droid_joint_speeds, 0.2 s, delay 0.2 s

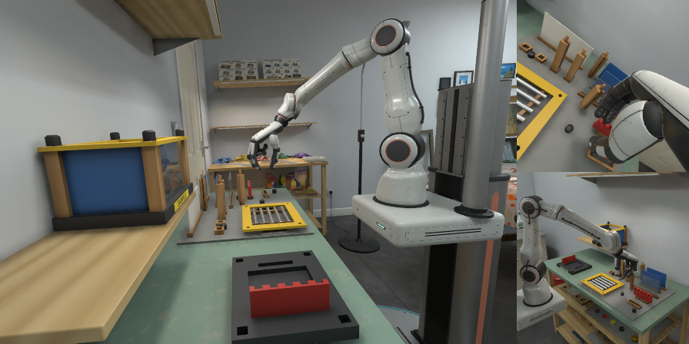R joints 45 2 117 29 48 -85, 493 -279 169, 0 1 -100, 100 1 0, 35, tips 21 38 177, 33 94 178, 9 95 178, -14 57 94, -30 56 84. Torso joints 505. Base. Camera 599 813 342, -7 -98 -18, -100 8 -5

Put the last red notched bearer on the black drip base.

[0.06, 0.55, -0.51, 0.07, -0.02, -0.08, 0.74, 0.000, 0.000, 0.000, 0.000, 0.000, 0.000, 0.000, 0.000, 0.000, 0.000, 0.000, 0.000, 0.000, 0.000, 0.000, 0.000, 0.000, 0.000, 0.00]
